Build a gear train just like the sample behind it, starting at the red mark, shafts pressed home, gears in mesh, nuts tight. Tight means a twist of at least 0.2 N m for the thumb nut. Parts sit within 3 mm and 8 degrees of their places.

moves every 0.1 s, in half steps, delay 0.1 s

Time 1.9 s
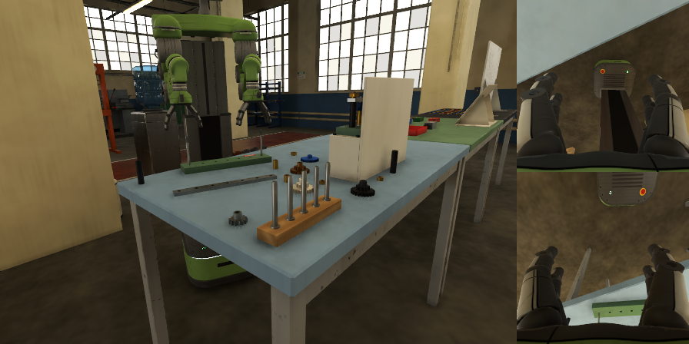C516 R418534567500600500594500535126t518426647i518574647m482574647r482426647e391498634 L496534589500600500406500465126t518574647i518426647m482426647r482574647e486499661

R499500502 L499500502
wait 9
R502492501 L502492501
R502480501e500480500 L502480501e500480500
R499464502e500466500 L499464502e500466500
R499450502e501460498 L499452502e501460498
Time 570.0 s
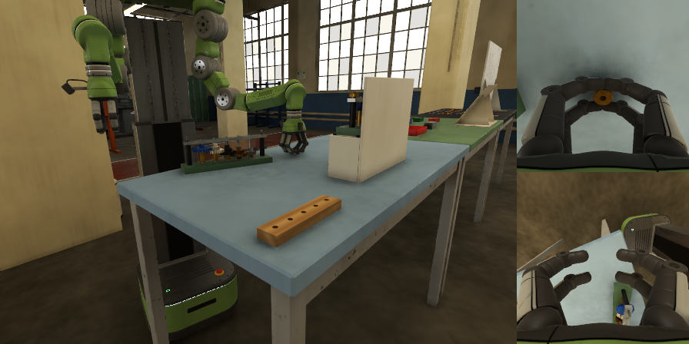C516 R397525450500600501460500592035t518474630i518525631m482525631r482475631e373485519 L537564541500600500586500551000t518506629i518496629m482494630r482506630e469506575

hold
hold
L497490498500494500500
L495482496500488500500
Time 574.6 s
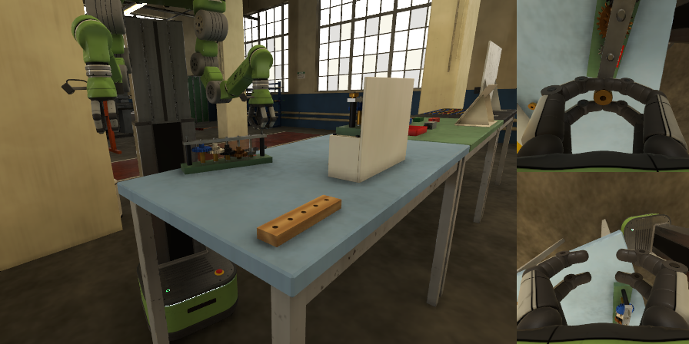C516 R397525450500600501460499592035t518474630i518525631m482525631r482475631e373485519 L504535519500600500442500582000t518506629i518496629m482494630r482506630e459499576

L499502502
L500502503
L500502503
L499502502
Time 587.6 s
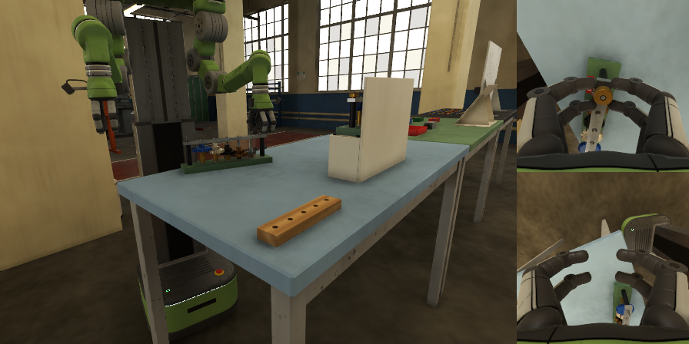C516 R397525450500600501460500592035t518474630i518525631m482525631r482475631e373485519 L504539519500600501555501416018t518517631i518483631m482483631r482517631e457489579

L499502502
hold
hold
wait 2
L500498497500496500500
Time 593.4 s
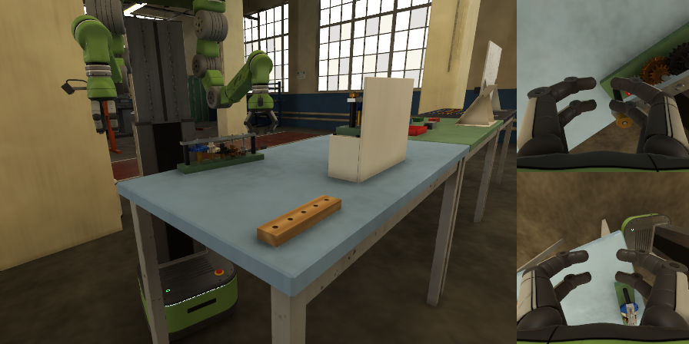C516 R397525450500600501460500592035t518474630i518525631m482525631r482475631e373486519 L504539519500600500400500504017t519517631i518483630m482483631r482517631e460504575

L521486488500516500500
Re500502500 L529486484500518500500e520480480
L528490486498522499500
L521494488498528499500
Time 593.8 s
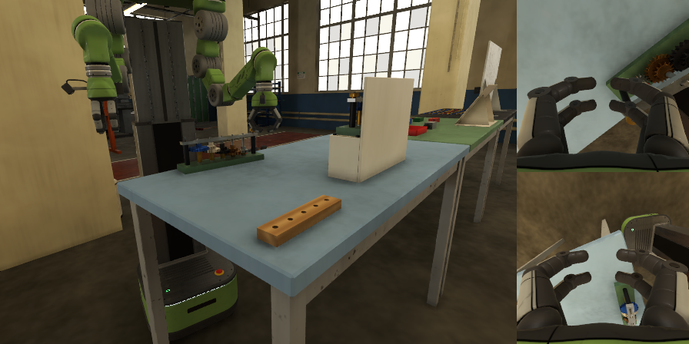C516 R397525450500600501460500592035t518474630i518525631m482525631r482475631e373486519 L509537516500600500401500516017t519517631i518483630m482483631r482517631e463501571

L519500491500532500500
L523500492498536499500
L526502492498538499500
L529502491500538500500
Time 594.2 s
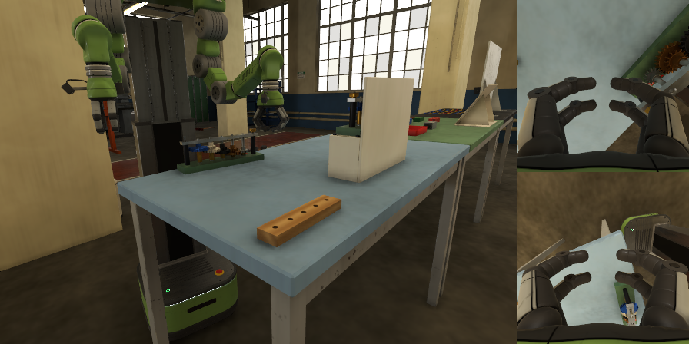C516 R397525450500600501460500592035t518474630i518525631m482525631r482475631e373486519 L515537514500600499410500544017t519517631i518483630m482483631r482517631e467500568

L528504488500538500500
L528502488498538499500
L530502490500538497500
L530502490500538497500
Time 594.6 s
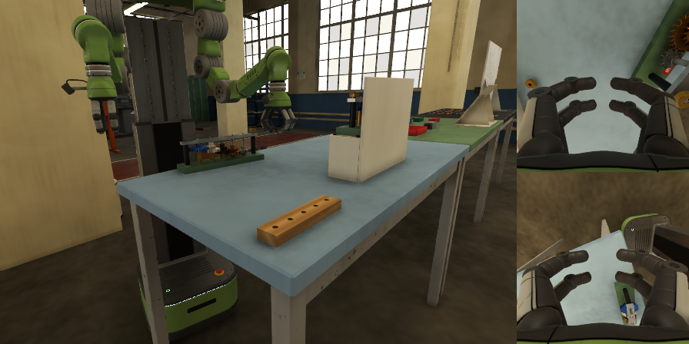C516 R397525450500600501460500592035t518474630i518525631m482525631r482475631e373486519 L521538511500600500426500567017t519517631i518483630m482483631r482517631e471498564

L529504491500538500500
L529504491500538500500
L530504490498538499500
L528504488498538499500t500501500i500499501m500499500
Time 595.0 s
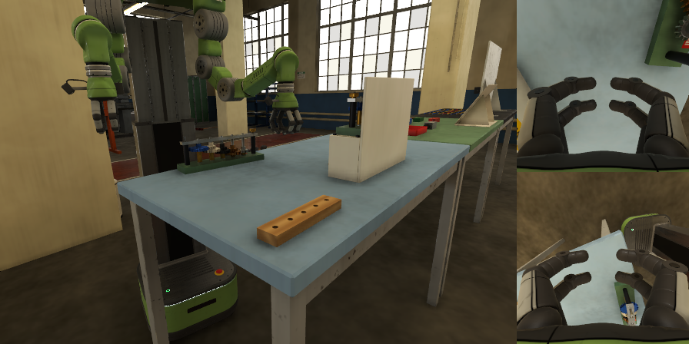C516 R397525450500600501460500592035t518474630i518525631m482525631r482475631e373486519 L528539509500600500448500586017t519517631i518483630m482483631r482517631e476496561

L528504488498538499500
L530506490498538499500i500499500r500501500
L534506488500538500500m500499500
L535508486500538500500t500501500i500499500
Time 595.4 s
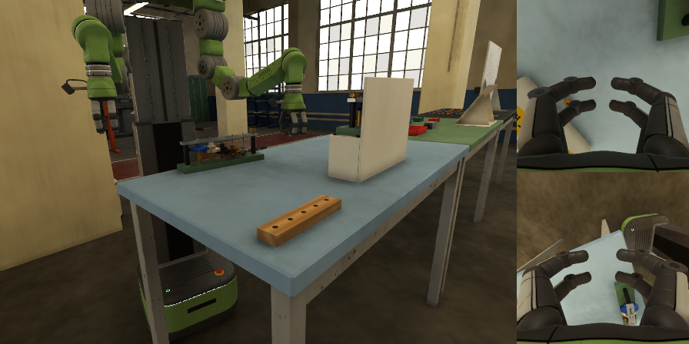C516 R397525450500600501460500592035t518474630i518525631m482525631r482475631e373486519 L535541506499600500475500597019t519518631i518483631m482482631r482518631e481494557

L535510486500538497500i500499500
L533510485498538499500i500499500m500499500
L532510486498538499500
L534510488498536499500t500501500i500499500m500499500r500501500
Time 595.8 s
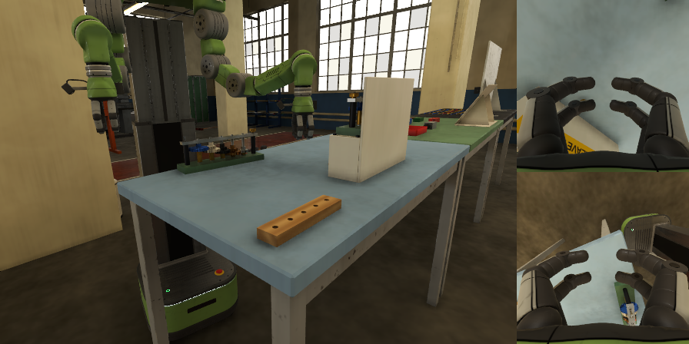C516 R397525450500600501460500592035t518474630i518525631m482525631r482475631e373486519 L543543502499600500504500600021t519518630i518482631m482482631r482518631e486492553

L535510489498536499500
L535510489498538499500
L534510488500538497500
L532510486500538497500i500499500m500499500
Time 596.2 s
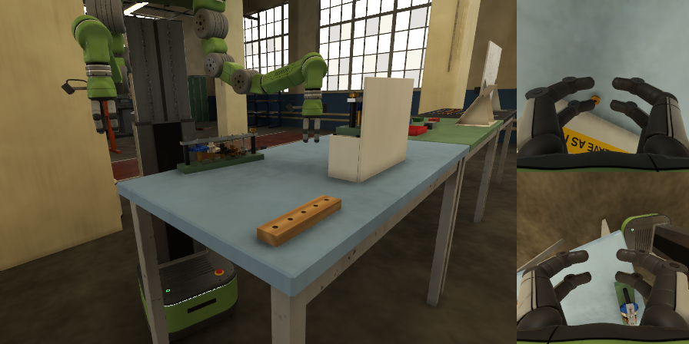C516 R397525450500600501460500592035t518474630i518525631m482525631r482475631e373486520 L550546500499600500528501596022t519519630i518481631m482481631r482519631e493489549

L532508486498536499500
L530508490498534499500t500501500i500499500r500501500
L523508492498530499500
L518510493498526499500i500499500m500499500
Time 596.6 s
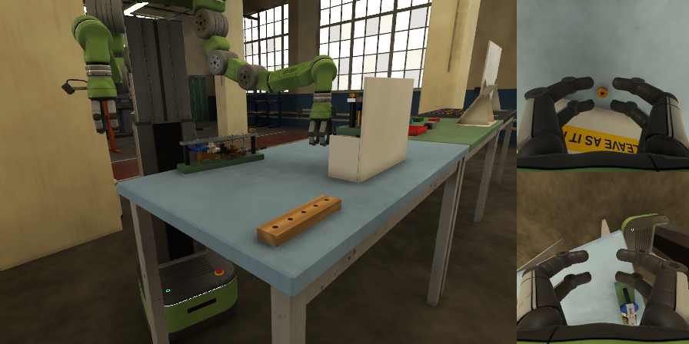C516 R397525450500600501460500592035t518474630i518525631m482525631r482475631e373486520 L557548497499600500552501585023t519520630i518480631m482480631r482520631e498485546

L515510493500522497500
L515510493501516498500r500501500
L515514493500512500500
L516520492498508499500
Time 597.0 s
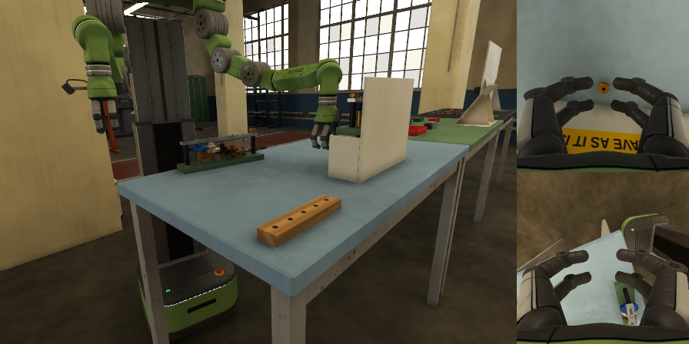C516 R397525450500600501460500592035t518474630i518525631m482525631r482475631e373486520 L561552495499600500565500576025t519520630i518479631m482479631r482521631e502482543

L512524494498508499500
L511522495498508499500t500501500
L508520496498508499500
L505516496
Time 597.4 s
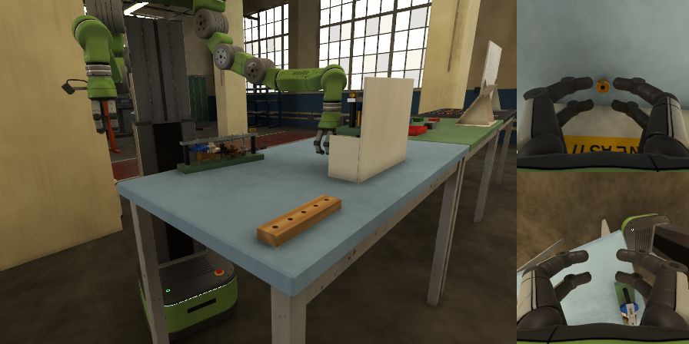C516 R397525450500600501460500592035t518474630i518525631m482525631r482475631e373486520 L564557493499600499570501572025t519521630i518479631m482479631r482521631e505480541

L501508498500502500500
L499500502
hold
hold
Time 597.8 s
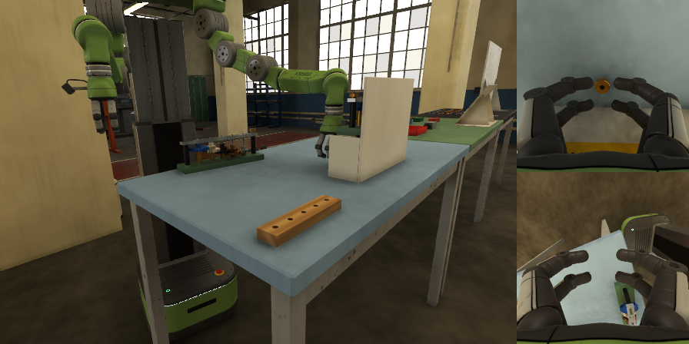C516 R397525450500600501460500592035t518474630i518525631m482525631r482475631e373486520 L565558493499600500570501571026t519521630i518479631m482479631r482521631e506479540

L500504500t500499500i500501499m500501499r500499499e500512497
L500510497t500498501i500502500m500502500r500498500
L498516499t500498499i500504498m500504498r500496498
L500518500t500498500i500502500m500502500r500498500
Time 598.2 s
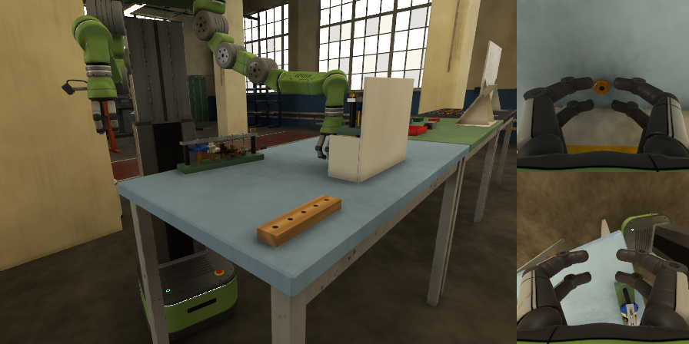C516 R397525450500600501460500592035t518474630i518525631m482525631r482475631e373486519 L565560492499600500570501571023t519520631i518480630m482480631r482520631e507480540

L499522502t500499499i500502499m500503499r500497499
L497518500t500496498i500506497m500506497r500493497
L496512502t499500500i500501500m500501500r500499500
L498508503t500497500i500504499m500504499r500496499
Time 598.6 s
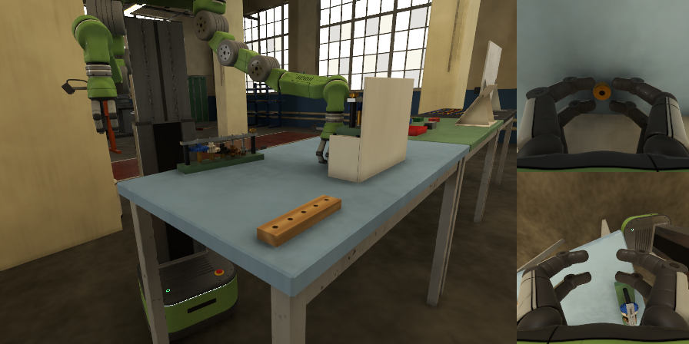C516 R397525450500600501460500592035t518474630i518525631m482525631r482475631e373486519 L565565492499600500570501571016t519517629i518485628m482485629r482515629e508479539

L498504503t500501501i500497502m500497502r500504502
hold
Lt500501501i500497502
Lm500498501
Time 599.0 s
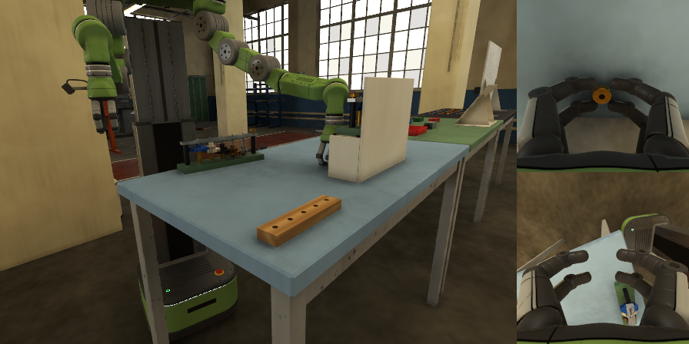C516 R397525450500600501460500592035t518474630i518525631m482525631r482475631e373486519 L565566492499600500570501571019t519517630i518483630m482483630r482518630e508479539

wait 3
L496496502
hold
hold
L496498502
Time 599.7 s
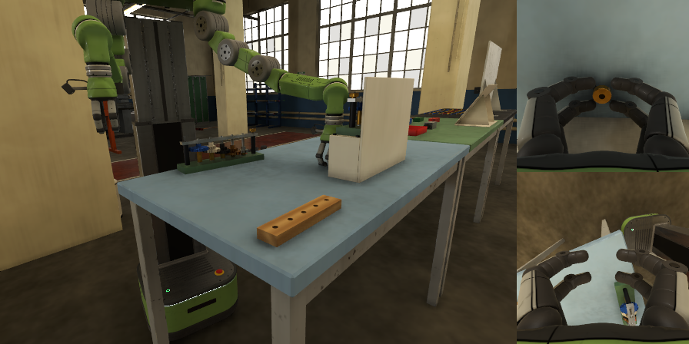C516 R397525450500600501460500592035t518474630i518525631m482525631r482475631e373486519 L565566492499600500570501571019t519517631i518483631m482483631r482518630e508479539

L494498501t500496500i500503500m500503500r500497500
Lt500494500i500505500m500505500r500495500
Li500505500m500505500
Lt500496500i500505500m500505500r500495500
Lt500497500i500505500m500505500r500495500
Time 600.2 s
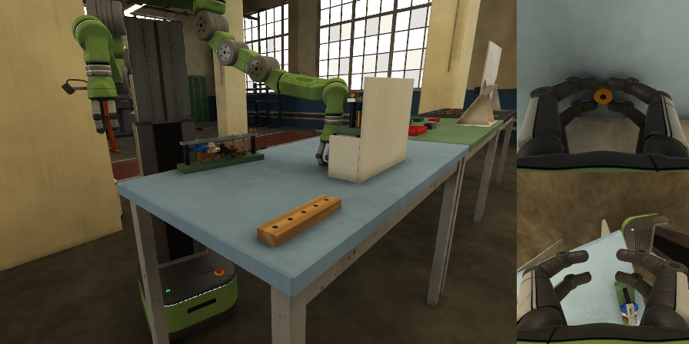C516 R397525450500600501460500592035t518474630i518525631m482525631r482475631e373486519 L565566492499600500570501571008t519512631i518487631m482487631r482513630e508479539

Lt500497500i500505500m500505500r500495500
Lt500497500i500505500m500505500r500495500
Lt500496500i500505500m500505500r500495500
Lt500496500i500504500m500505500r500495500
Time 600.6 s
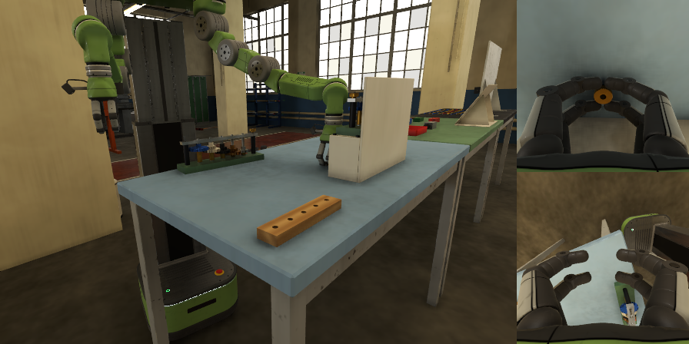C516 R397525450500600501460500592035t518474630i518525631m482525631r482475631e373486519 L565566492499600500570501571000t519508631i518493631m482493631r482508631e508479539

Lt500500499i500501499m500501499r500499499
Lt500498497i500506496m500506496r500494496
Lt500494494i500512491m500511491r500489491
Lt500491494i500515490m500515490r500486490
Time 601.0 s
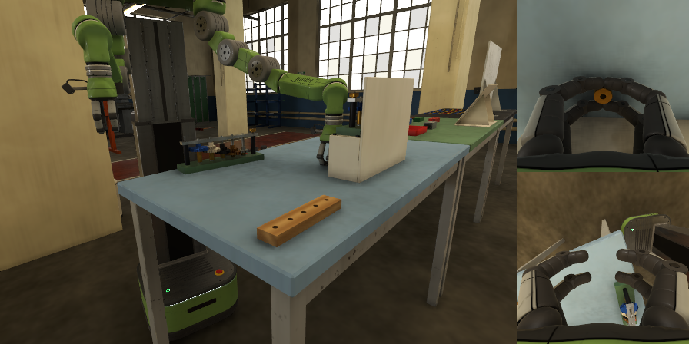C516 R397525450500600501460500592035t518474630i518525631m482525631r482475631e373486519 L565566492499600500570501571000t519507630i518495630m482494630r482506630e508479539

Lr500486491
Lt500491495
hold
hold
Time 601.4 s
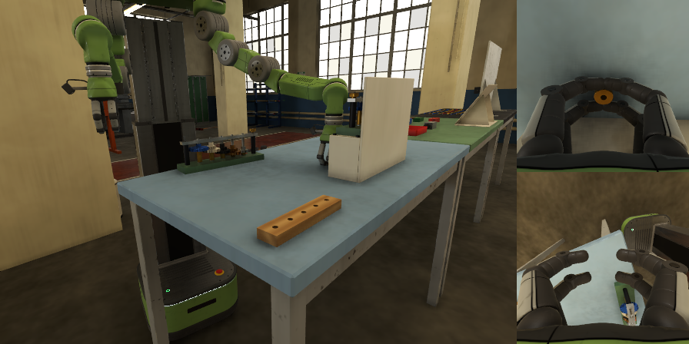C516 R397525450500600501460500592035t518474630i518525631m482525631r482475631e373486519 L565566492499600500570501571000t519506629i518496629m482495630r482506630e508479539

L496494502
Lr500485491
L496492502
L498490503
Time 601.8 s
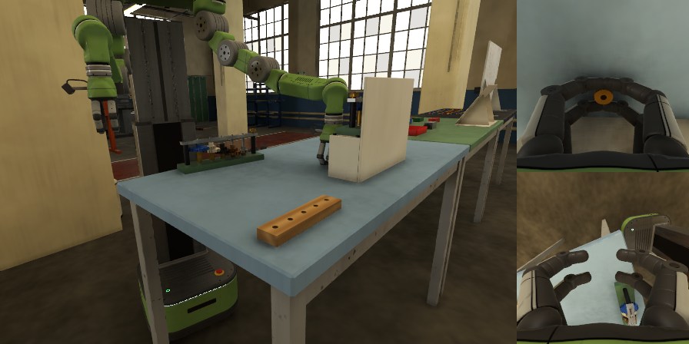C516 R397525450500600501460500592035t518474630i518525631m482525631r482475631e373486519 L565565492499600500570501571000t519506629i518496629m482495630r482506630e507480539

L498490503i500514491m500515490
L496488505
L495486504
L496486502
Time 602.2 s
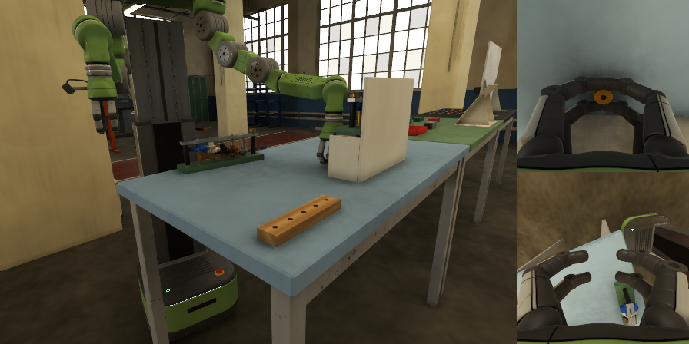C516 R397525450500600501460499592035t518474630i518525631m482525631r482475631e373486519 L565563493500600499570501571000t519506629i518496629m482494630r482506630e506481540

L496492502
hold
hold
L490490503
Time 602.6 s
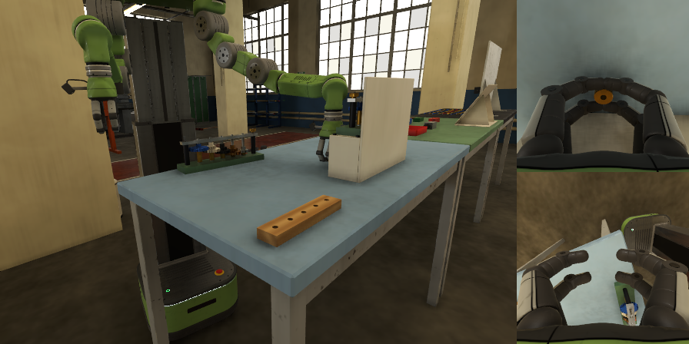C516 R397525450500600501460500592035t518474630i518525631m482525631r482475631e373486519 L564562493499600500570501571000t519506629i518496629m482494630r482506630e506481540

L482484504500498500500
L471478506500496500500
L462472507500494500500
L454466508500492500500
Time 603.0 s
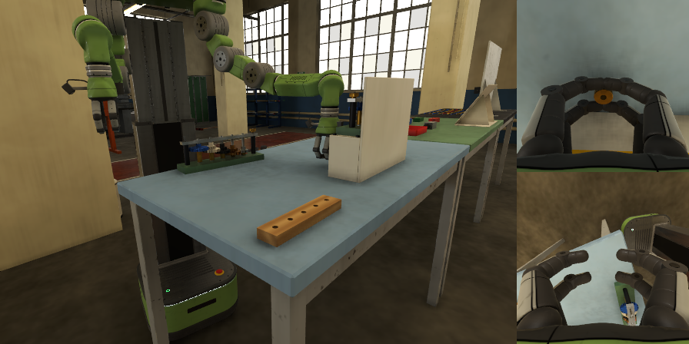C516 R397525450500600501460499592035t518474630i518525631m482525631r482475631e373486519 L559558493500600499568501573000t519506629i518496629m482494630r482506630e500486543

L450462508500492500500
L439460505502488501500
L427460501502484501500
L421462496502478501500
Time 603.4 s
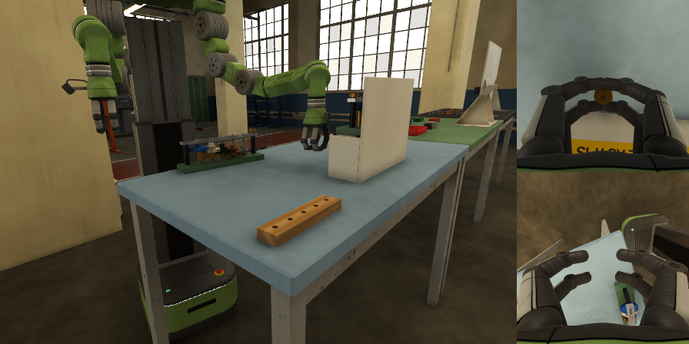C516 R397525450500600501460499592035t518474630i518525631m482525631r482475631e373486519 L544549494500600499560501580000t519506629i518496629m482494630r482506630e490492548

L419468492502474501500
L415472490502470501500
L414476489502470501500
L415476487500472503500
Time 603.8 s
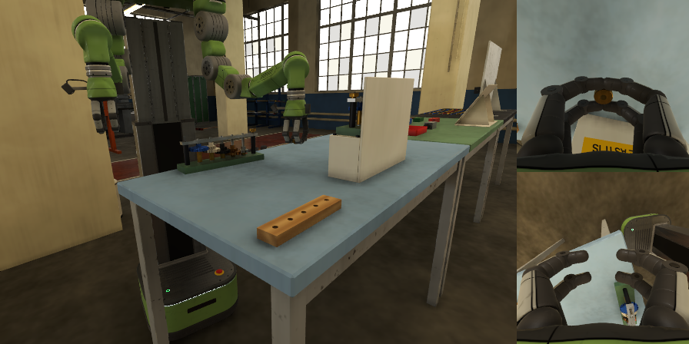C516 R397525450500600501460499592035t518474630i518525631m482525631r482475631e373486519 L527543492501600499542500591000t519506629i518496629m482494630r482506630e480495551

L415476487500472503500
Re501502498 L415476487500470503500e464496506
L415476487502470501500
L415476487502472501500
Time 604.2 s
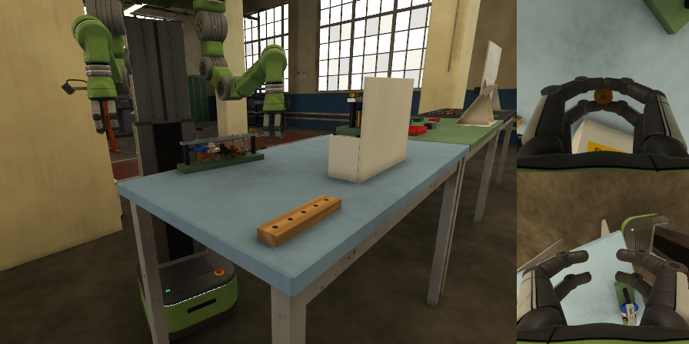C516 R397525450500600501460499592035t518474630i518525631m482525631r482475631e373486519 L508538488501600499521500598000t519506629i518496629m482494630r482506630e472495553

L413476486500472503500
L415474487499472502500
L415476490502472501500
L416478493502470501500
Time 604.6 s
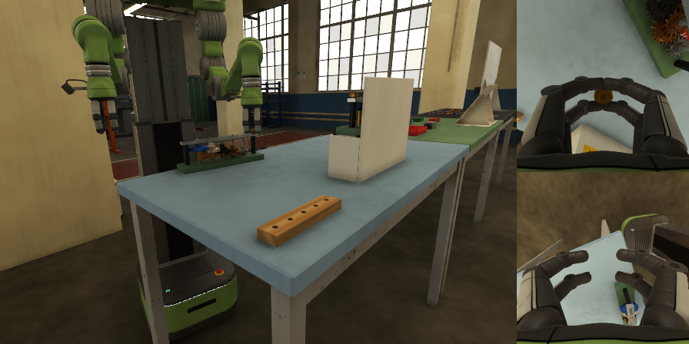C516 R397525450500600501460499592035t518474630i518525631m482525631r482475631e373487519 L490533486501600500500500600000t519506629i518496629m482494630r482506630e465495554

L415482495499470502500
L414488502499472502500
L414492506500472503500
L415498512502472501500
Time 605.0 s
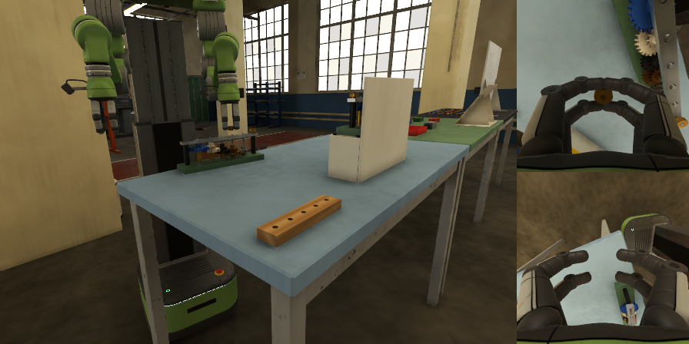C516 R397525450500600501460499592035t518474630i518525631m482525631r482475631e373487519 L472530485501600499478501598000t519506629i518496629m482494630r482506630e459496556

L417502516502472501500
L421502516499474502500
L427502516499476502500
L435502514500480503500
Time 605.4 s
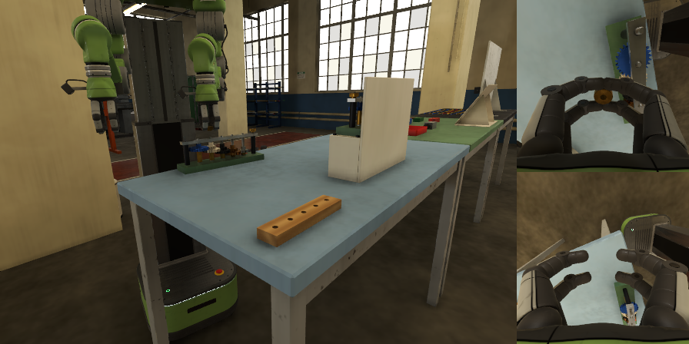C516 R397525450500600501460499592035t518474630i518525631m482525631r482475631e373487519 L455531488501600499460501592000t519506629i518496629m482494630r482506630e454497560

L445502511500482503500
L456502510500484500500
L464502508500486500500
L470502508499490502500
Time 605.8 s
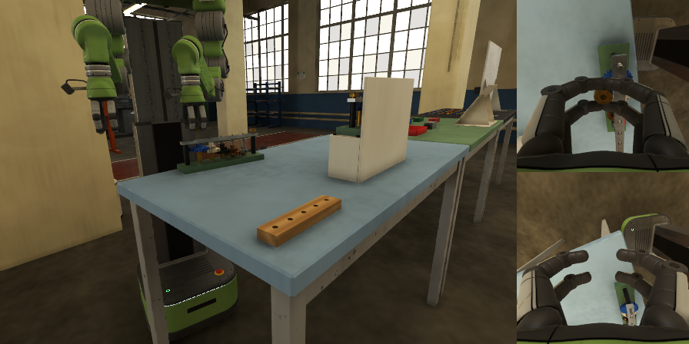C516 R397525450500600501460499592035t518474630i518525631m482525631r482475631e373487519 L446532490501600499451501587000t519506629i518496629m482494630r482506630e452497561

L472502507500494503500
L472502507502494501500
L474504508500492500500
L477506508499492502500
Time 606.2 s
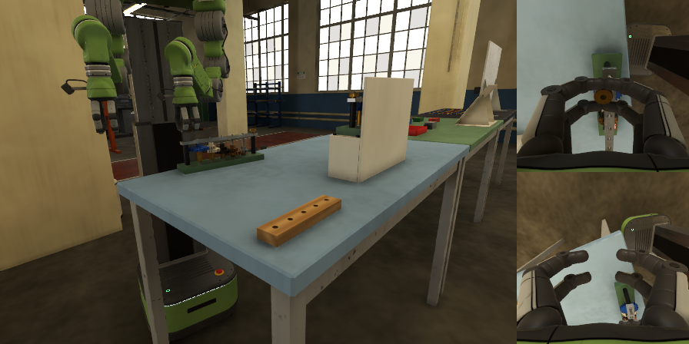C516 R397525450500600501460499592035t518474630i518525631m482525631r482475631e373487519 L440533491501600500446501584000t519506629i518496629m482494630r482506630e451498562

L482504507499494502500
L489502505
hold
hold
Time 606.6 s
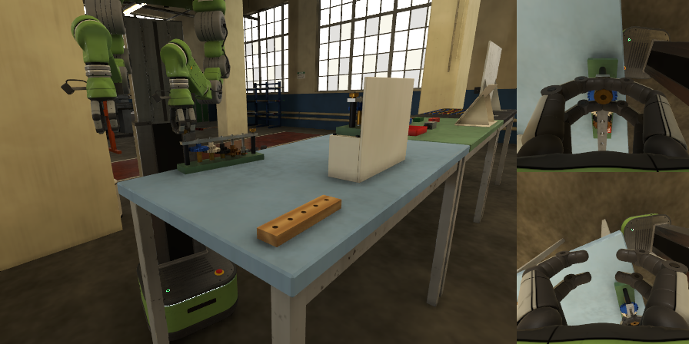C516 R397525450500600501460499592035t518474630i518525631m482525631r482475631e373487519 L438533491500600499444500583000t519506629i518496629m482494630r482506630e450499562

hold
hold
hold
L503500502
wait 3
